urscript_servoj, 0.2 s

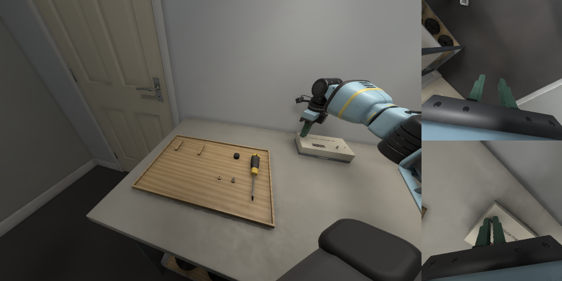R joints 121 66 -83 49 86 -95 152, 523 -659 62, 2 1 -100, 19 -98 -1, 7. L joints 138 69 -100 78 94 -98 9, 518 537 105, -1 1 -100, 0 100 1, 30. Torso joints 354. Base. Head -25 36. Camera 212 -37 420, 73 -34 -59, -42 -91 0
servoj([2.1170, 1.1491, -1.4439, 0.8533, 1.5017, -1.6635, 2.6499]) # right
rq_move(238) # right
servoj([2.4085, 1.2080, -1.7469, 1.3689, 1.6436, -1.7032, 0.1562]) # left
rq_move(185) # left
set_torso([0.354])
set_base([0.000, 0.000, 0.0000])
set_head([-0.4367, 0.6283])

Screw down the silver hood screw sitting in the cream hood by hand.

servoj([2.1063, 1.1517, -1.4243, 0.8602, 1.4871, -1.6666, 2.2602]) # right
rq_move(203) # right
set_base([0.000, 0.000, -0.0002])
